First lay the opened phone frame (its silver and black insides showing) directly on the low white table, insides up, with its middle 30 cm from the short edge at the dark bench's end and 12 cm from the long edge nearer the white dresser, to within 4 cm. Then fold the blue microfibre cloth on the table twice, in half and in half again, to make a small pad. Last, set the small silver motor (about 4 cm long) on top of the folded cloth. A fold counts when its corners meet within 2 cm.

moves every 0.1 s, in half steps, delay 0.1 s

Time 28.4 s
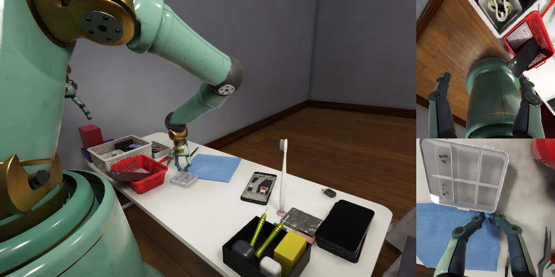C521 R476598419506600498406506534000t500496598i500507598e510518384 L402543407500600499600500500083t500550596i500451597e342513395

R531466519503472508500
R543474522501470504500
R550482523500468503500
R554488522500470500500
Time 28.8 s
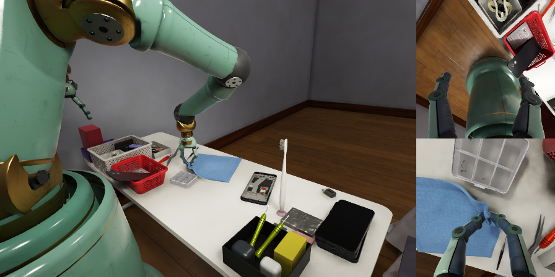C521 R482592423500600500401500516000t500497598i500507598e515513382 L402543407500600499600500500083t500550596i500451597e342513395

R554492519500476500500
R555496515500484500500
R557498511500488500500
R557498502
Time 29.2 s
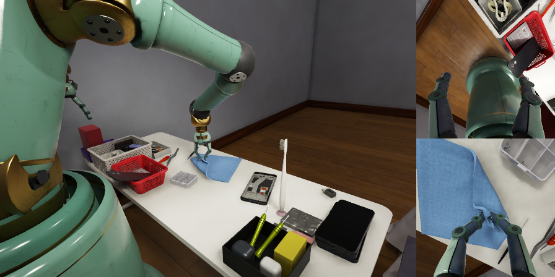C521 R496590428500600500400500497000t500497598i500507598e517510380 L402543407500600499600500500083t500550596i500451597e342513395

R551500488500508508500
R541502476502522518500
R535502467502530521500
R531504460502530521500
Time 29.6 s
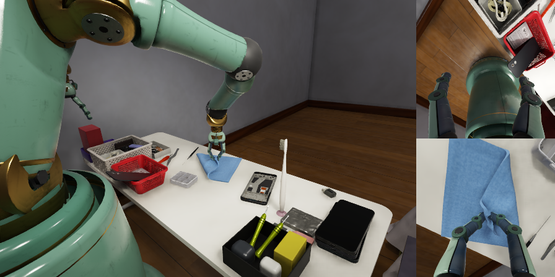C521 R506591425491600501401491506000t500497598i500507598e521509374 L402543407500600499600500500083t500550596i500451597e342513395

R524504459503528523500
R515504459506528523500
R509504459506530523500
R505504458506528523500
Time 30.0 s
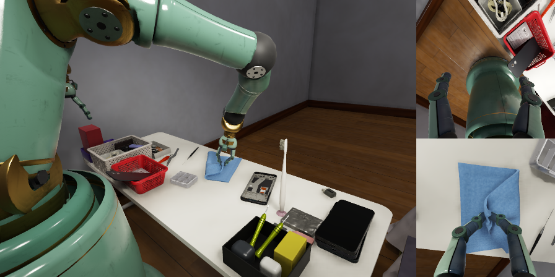C521 R510592416475597508407474526000t500497598i500508598e526507365 L402543407500600499600500500083t500550596i500451597e342513395

R499506455507524521500
R497508455510522521500
R494506458509518520500
R495506465509514517500
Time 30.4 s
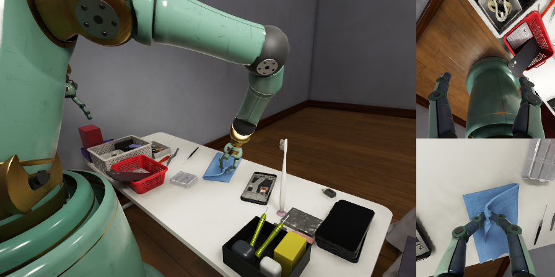C521 R510594407462591519419458540000t500497598i500508598e528506358 L402543407500600499600500500083t500550596i500451597e342513395

R501506482506504511500
R504504499501494504500
R501502504
hold
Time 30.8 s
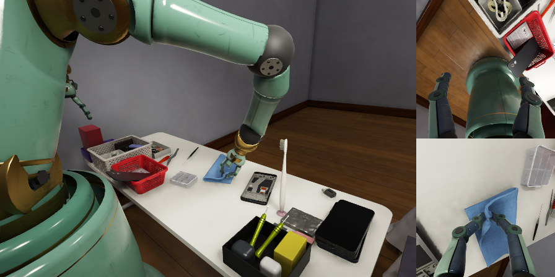C521 R510595405457588522422452540000t500497598i500508598e528507357 L402543407500600499600500500083t500550596i500451597e342513395

hold
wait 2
R503496497t500513492i500480489
R506494497t500503496i500491494
R507492496t500491499i500504498
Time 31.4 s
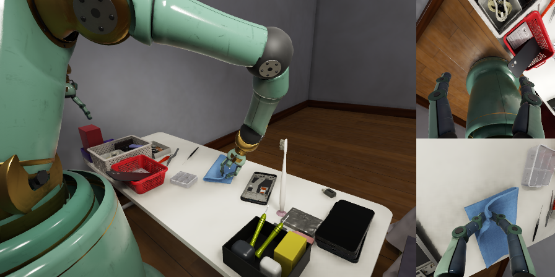C521 R510595404457588522422452540000t500497598i500508598e528507357 L402543407500600499600500500083t500550596i500451597e342513395

R507490496t500496499i500500499
R507486496t500483500i500514500
R508480497t500478500i500522500
R510470498t500481500i500519500
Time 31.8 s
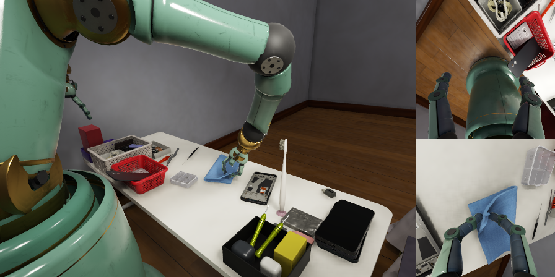C521 R512593404457588521422452540018t500485597i500513597e529504355 L402543407500600499600500500083t500550596i500451597e342513395

R511462500499504499500
R507472504494514497500
R501486507491526497500
R497492511490532496500
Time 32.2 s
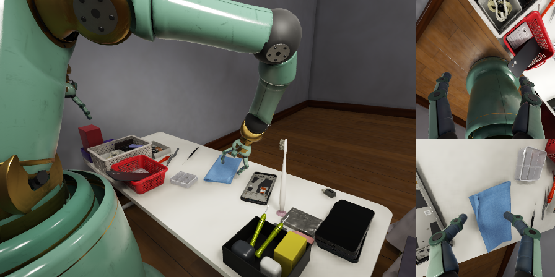C521 R514587404459589522424454547047t500470597i500529597e530500354 L402543407500600499600500500083t500550596i500451597e342513395

R494494511489532494500
R495496514489532494500
R495496514489534494500
R493496516489534494500
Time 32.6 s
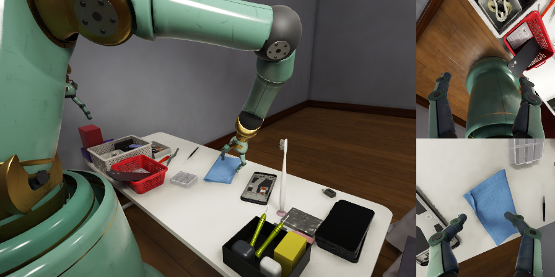C521 R514587407468592523437461567048t500470597i500529597e530499355 L402543407500600499600500500083t500550596i500451597e342513395

R493498516487534496500e496502518
R495498517487534496500
R496496516489534494500
R495498514489534494500
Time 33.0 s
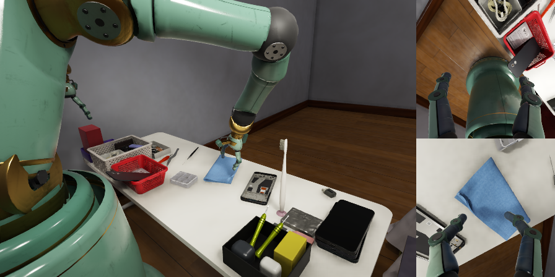C521 R513586411477595522454470584048t500470597i500529597e530500358 L402543407500600499600500500083t500550596i500451597e342513394

R493496516489534494500
R493496516489534494500
R493498516487534496500
R496498516487534496500
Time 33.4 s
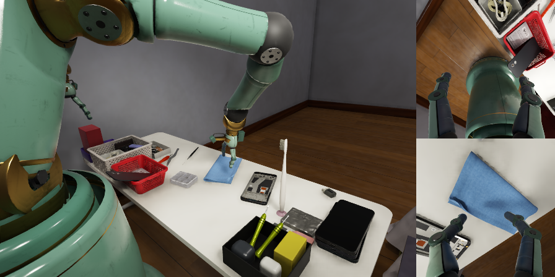C521 R512586414486597518476479595048t500470597i500529597e528502362 L402543407500600499600500500083t500550596i500451597e342513394

R493496516489534494500
R493496516489534494500
R495496517489534494500
R496496516489534494500
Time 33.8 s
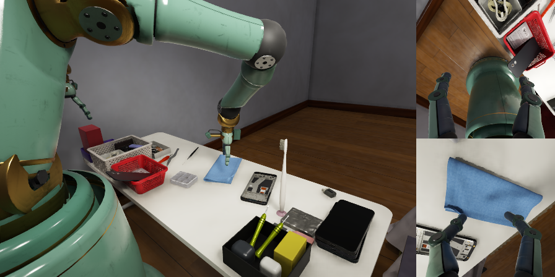C521 R511586418492599512497488599048t500470597i500529597e527504365 L402543407500600499600500500083t500550596i500451597e342513394

R493498516489532494500
R493498516489532494500
R495496514490530496500
R496496513491524497500
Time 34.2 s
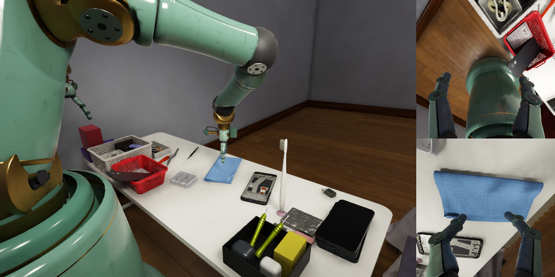C521 R510586422499600504524497597048t500470597i500529597e524507370 L402543407500600499600500500083t500550596i500451597e342513394

R497498509494518497500
R497498503496510499500
hold
hold
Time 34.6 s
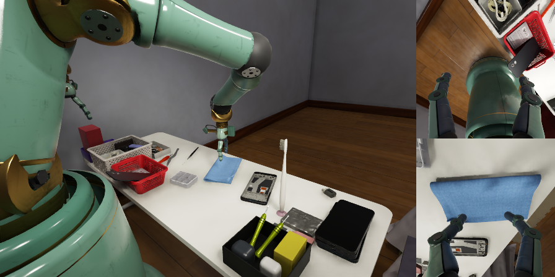C521 R510586423500600500535500594048t500470597i500529597e523508372 L402543407500600499600500500083t500550596i500451597e342513394

hold
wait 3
R501504484504500499500
R504510467508500497500
R505516452511500497500
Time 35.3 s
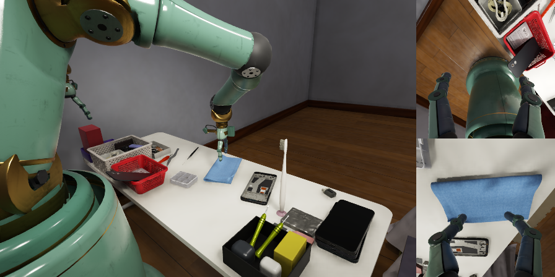C521 R510586422500600500535499594048t500470597i500529597e523507371 L402543407500600499600500500083t500550596i500451597e342513394

R505522443511500497500
R505524455508500497500
R503524472506502497500
R503524486e496508504
